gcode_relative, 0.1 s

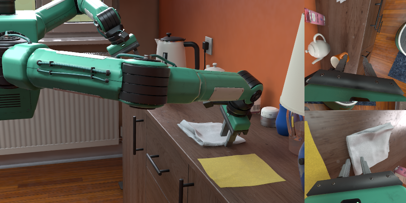R 687 -271 825, 0 47 -88, 2 88 47, 32. L 503 163 958, 47 -2 -88, -88 3 -47, 50. Camera 137 -1395 1296, 26 92 -28, 96 -27 1

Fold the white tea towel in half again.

T1 G91 G1 X0.0 Y-3.5 Z5.9 A-0.5 B0.0 C0.2 S41.9
